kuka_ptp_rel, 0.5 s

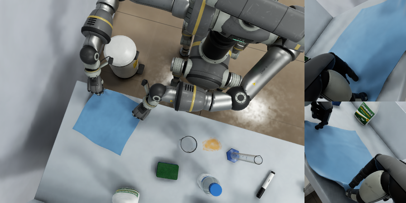R joints -39 82 61 98 100 -53 -23, 552 -510 53, 4 1 -100, 95 32 4, 0, tips 13 31 104, 14 43 105, 5 38 55, -9 35 49, -18 35 45. L joints 104 -21 -92 63 51 -66 60, 593 -317 12, 0 0 -100, -85 53 0, 14, tips 13 -21 104, 12 -59 105, 5 -37 63, -8 -34 56, -18 -33 49. Torso joints 178. Camera 706 -226 1059, -17 -5 -99, -28 96 0

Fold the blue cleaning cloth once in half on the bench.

R: GRIP(0.2)
L: PTP_REL {A1 0.03, A2 0.45, A3 -0.01, A4 1.17, A5 -0.26, A6 -0.45, A7 0.61}
L: GRIP(6.5)
L: SET_thumb({thumb_x 0.6, thumb_y -6.2, thumb_z 0.2})
L: SET_index({index_x -0.4, index_y 5.8, index_z -0.2})
